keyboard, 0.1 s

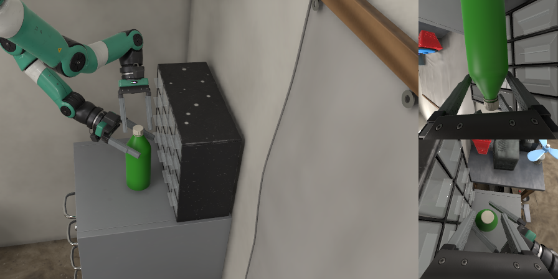R -129 844 1075, 16 82 -55, -96 0 -27, 60. L -112 900 1064, 90 26 -35, 36 0 93, 80. Base. Camera 1916, 6 63 78, 100 -9 0

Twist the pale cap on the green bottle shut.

R> a1 r5 w1 q3 L> a5 r2 w2
